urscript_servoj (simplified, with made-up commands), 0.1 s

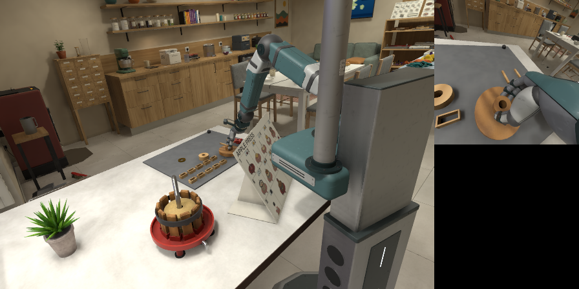R joints -4 58 98 -11 40, 666 78 53, 6 39 -92, 88 -45 -14, 31, tips 15 22 124, 24 68 125, 6 69 124. Torso joints 728. Base. Camera -476 643 656, 83 -36 -42, -43 -90 -9
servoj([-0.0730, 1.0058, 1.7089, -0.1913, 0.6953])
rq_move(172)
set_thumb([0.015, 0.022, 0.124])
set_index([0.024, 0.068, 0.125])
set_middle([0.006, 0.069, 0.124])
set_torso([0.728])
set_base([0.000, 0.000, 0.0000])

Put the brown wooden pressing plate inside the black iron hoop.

servoj([-0.0806, 0.9298, 1.7578, -0.1615, 0.6977])
rq_move(210)
set_thumb([0.016, 0.039, 0.120])
set_index([0.023, 0.059, 0.123])
set_middle([0.006, 0.061, 0.123])
set_base([0.000, 0.000, -0.0001])
